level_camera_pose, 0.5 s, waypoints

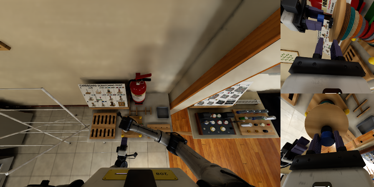R -89 788 36, 0 100 1, 61 -1 80, 39. L -124 823 -70, 9 0 100, 1 100 0, 24. Base. Head 0 69. Camera 1074, 0 93 36, 100 0 0
R478697259500600501561499580039 L469706233509500600501600500024 B500500500 E500500

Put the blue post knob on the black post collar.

R477699258500600500561500580034
